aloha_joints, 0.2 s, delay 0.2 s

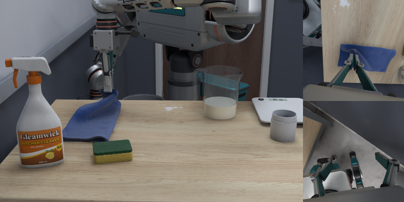R joints 8 34 -42 123 164 126 -172, 330 -218 636, 0 0 -100, 0 -100 0, 144. L joints 115 33 -106 101 -110 102 -16, 552 187 992, 6 6 -100, 75 65 9, 3. Torso joints 260. Camera 1301 1269 1394, -61 -72 -33, -76 65 -1
[2.002, 0.572, -1.846, 1.764, -1.917, 1.787, -0.272, 0.02, 0.140, 0.586, -0.741, 2.143, 2.858, 2.194, -3.010, 1.00, 0.260]

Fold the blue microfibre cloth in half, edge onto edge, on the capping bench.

[2.005, 0.654, -1.861, 1.846, -1.934, 1.775, -0.265, 0.04, 0.141, 0.586, -0.743, 2.144, 2.856, 2.196, -3.009, 1.00, 0.260]
